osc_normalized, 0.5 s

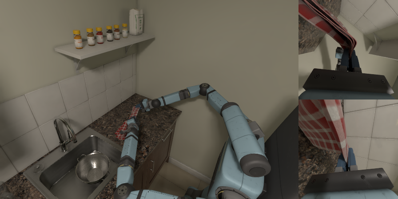R 831 -240 1131, 87 27 -42, 39 16 91, 5. L 762 -89 1137, 58 -81 -11, 39 16 91, 4. Camera 200 655 1921, 42 -72 -54, -84 -53 6

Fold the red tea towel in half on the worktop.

[0.140, -0.162, 0.106, 0.002, 0.001, 0.076, 1.00, 0.084, -0.190, 0.104, 0.008, -0.006, 0.091, 1.00]
